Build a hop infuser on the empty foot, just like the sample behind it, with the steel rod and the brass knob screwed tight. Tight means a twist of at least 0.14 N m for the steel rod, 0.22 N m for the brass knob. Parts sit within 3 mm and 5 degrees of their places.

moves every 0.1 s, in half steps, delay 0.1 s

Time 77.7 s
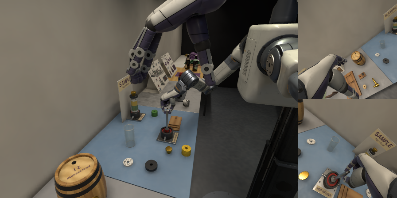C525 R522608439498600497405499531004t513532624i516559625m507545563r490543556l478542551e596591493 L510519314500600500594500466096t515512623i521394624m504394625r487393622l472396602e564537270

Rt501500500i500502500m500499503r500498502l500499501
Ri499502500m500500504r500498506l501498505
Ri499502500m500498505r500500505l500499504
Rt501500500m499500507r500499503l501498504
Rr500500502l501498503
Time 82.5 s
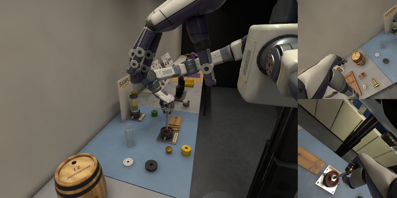C525 R523608439499600498595501469006t515532624i515562625m506544574r490540566l479539559e563559491 L510519314500600500594500466096t515512623i521394624m504394625r487393622l472396602e564537270

hold
hold
Rt500503500i500496500
Rt500504500
Ri500495500
Rt500503500i500499500
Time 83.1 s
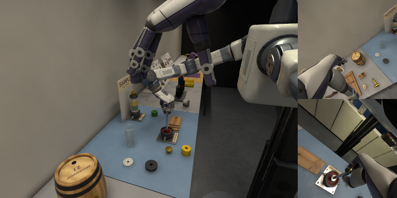C525 R523608439499600498595501469002t515535624i516559626m506544574r490540566l479539559e563559491 L510519314500600500594500466096t515512623i521394624m504394625r487393622l472396602e564537270

Ri501496498
Rt501507498i502491497m500500497r500501498l500501498
Rt501512496i502487496r500500497l501500497
Ri502488496m500500497l501500497
Rt501512496i502487495m500500497r500500497l501500498
Rm500500497r500500497l500500498
Rt501510497i501489497m500500497r500500497l500500498
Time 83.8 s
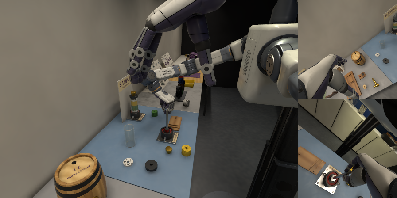C525 R523608439499600498595501469000t515536624i517557625m506544570r490540562l479539556e563559491 L510519314500600500594500466096t515512623i521394624m504394625r487393622l472396602e564537270

Rt501506498i501493498m500500497r500500497l500500498
Rt501504499i501495499m500500497l500501498
Ri501494498m500500497r499501498
hold
Rr500502500l500501500
hold
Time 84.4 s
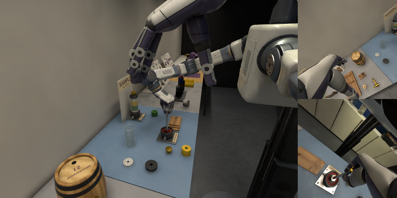C525 R523608439499600498595501469001t515535624i516557626m506544565r490542559l479541553e563559491 L511519314500600500594500466096t515512623i521394624m504394625r487393622l472396602e564537270

hold
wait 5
R497500500500514500500
R498500499500542500500
R500500500498566499500t501506498i501493498m500500501
R500500500497576497500t501507498i501492497r499500499
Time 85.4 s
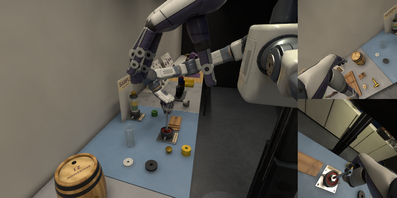C525 R523608439499600499584500446001t515535624i516557626m506544565r490542559l479541553e566562495 L510519314500600500594500466096t515512623i521394624m504394625r487393622l472396602e564537270

R500500500498578499500m500500499l500500499
R500500500498578499500t501504499i500494498m500500499
R500500500498578499500
R497500500498578499500t502506498i501493498
R500502500498578499500t502507498i501492497
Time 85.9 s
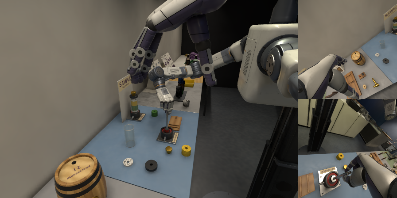C525 R523608439499600498530499405000t514536624i516557625m506544565r490542558l478541552e580568506 L511519314500600500594500466096t515512623i521394624m504394625r487393622l472396602e564537270

R502502501498578499500t502506499i501493498
R500502500498578499500t502504499i501495498
R500500500498578499500t503506499i501493498
R500500500498574499500t503507498i501492497
R500502500497564500500t502506498i500493498
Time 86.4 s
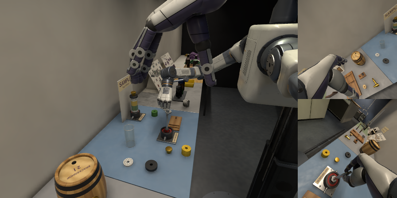C525 R524608438499600498463498407000t516537624i517557625m506544565r490542558l478541552e593573513 L511519314500600500594500466096t515512623i521394624m504394625r487393622l472396602e564537270

R499502502500560500500t501506498i501492497m500501499r500501499
R499502502500556500500t501507498i501491497l500501499
R499502502498556499500t501508497i502489496m500501499r500501498
R500500500498556499500t501510497i502488496m500500499
R500500500500554497500
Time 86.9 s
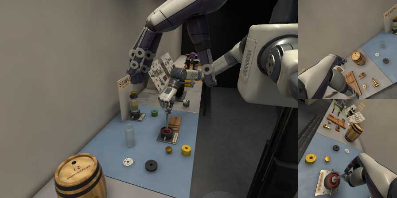C525 R524608438498600497422497437000t516538623i517555625m506545564r490543556l478542551e600578512 L510519314500600500594500466096t515512623i521394624m504394625r487393622l472396602e564537270

R499502502501554498500m500500499
R499502502501554498500t501507497i501490496
R500502500501556498500t501509497i501489496
R500502500501558498500
R499500502498560499500
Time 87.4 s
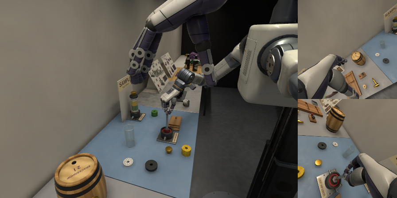C525 R523608437498600497402498481000t517541623i518553624m506545563r490543556l478542551e601586503 L510519314500600500594500466096t515512623i521394624m504394625r487393622l472396602e564537270

R499500502498560499500
R499502502501564498500t500508497
R498502499503568497500
R498502499500570497500
R499500502500550497500t499500502i499500502m500498512r500497510l501497509
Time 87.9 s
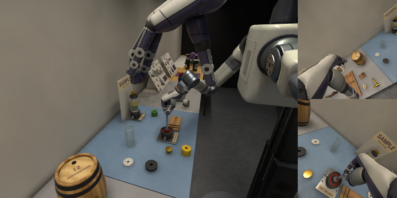C525 R523608436497600497407499538000t516541623i518552624m506545563r490543556l478542551e597594487 L510519314500600500594500466096t515512623i521394624m504394625r487393622l472396602e564537270

R502500501501524498500
Rt499501501i499499500
Rt500504499i500495499m500501502l500500502
R500500503500500500500t501509497i501492497m500501499r500500499l500500499
Rt501514495i502486495m500500497r500500497l501500497
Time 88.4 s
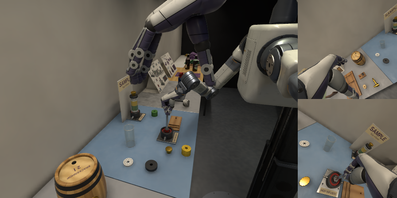C525 R522608436497600497412499548000t515540625i517551626m506544573r490540566l479539560e595595483 L510519314500600500594500466096t515512623i521394624m504394625r487393622l472396602e564537270

Rt501514495i502485494m500500497
Rm500500497r500500497l501500497
Rm500500497r500500497l501500497
R502500501500500500500t502513495i502489495l500500498
Rt501505497i496500499m500500501r500500501l500500501
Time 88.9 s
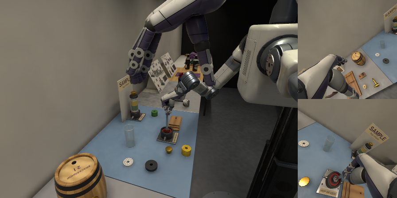C525 R523608437497600497412499548000t514540624i522546624m507543569r490540561l480539555e596595483 L510519314500600500594500466096t515512623i521394624m504394625r487393622l472396602e564537270

Rt501495499i494510501m500500505r500501504l500500503
Rt502491500i497514501m500500506r500500504l500500503
Rt502492501l500500503
Ri498511501r500500502
hold
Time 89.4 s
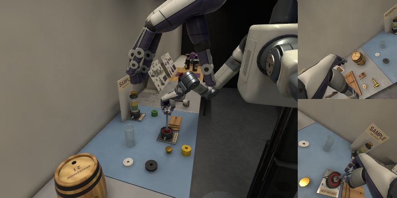C525 R522608437497600497413499548005t515532624i516562625m507543574r490540565l479539559e595595483 L510519314500600500594500466096t515512623i521394624m504394625r487393622l472396602e564537270

Ri499501500
Rm499500500
Ri500499500
hold
hold
hold
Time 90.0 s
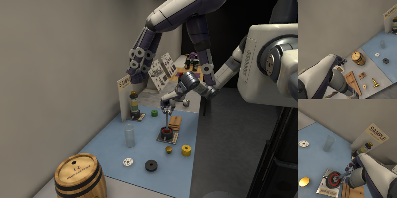C525 R522608437497600497412499548007t515531625i515562625m506543574r490540566l479539560e596595483 L510519314500600500594500466096t515512623i521394624m504394625r487393622l472396602e564537270

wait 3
Rm501500501
hold
hold
R500500500m500501501
R500498500
hold
R500498500
Rm500499499
hold
hold
R500500500500486500500
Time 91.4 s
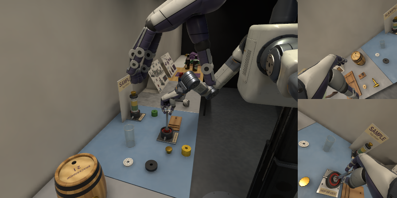C525 R523607437497600497412499548007t515531625i515562625m507543574r490540566l479539560e595595483 L510519314500600500594500466096t515512623i521394624m504394625r487393622l472396602e564537270

R500500503500462500500
R500500506502442501500
R500500506500436503500
R500500506500436503500
R502500504499438502500
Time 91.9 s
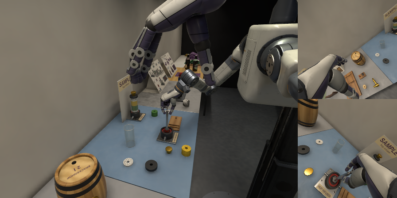C525 R523608437497600497400498505007t515531625i515562625m507543574r490540566l479539560e600591496 L510519314500600500594500466096t515512623i521394624m504394625r487393622l472396602e564537270

R500500503500440500500
R499500502500442500500
R499500502499444502500
R499500502499448502500
R500500503499462502500
